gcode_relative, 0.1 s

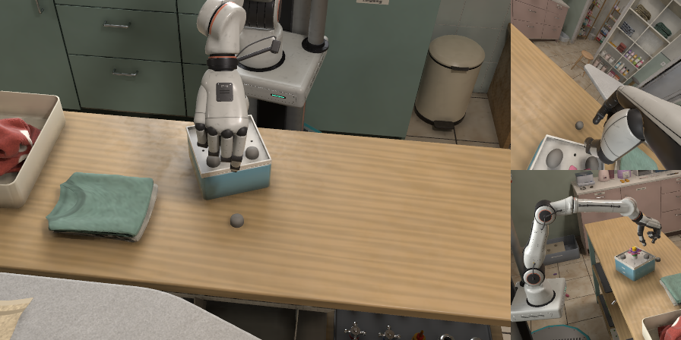R 715 160 154, 1 0 -100, 93 36 1, 19, tips 22 38 176, 22 95 178, 9 61 104, -14 57 93, -30 56 84. Camera 1607 500 1087, -66 -22 -72, -32 95 1

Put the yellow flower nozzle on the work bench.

G91 G1 X-15.6 Y-8.2 Z9.6 A-0.1 B-0.1 C2.3 S22.3
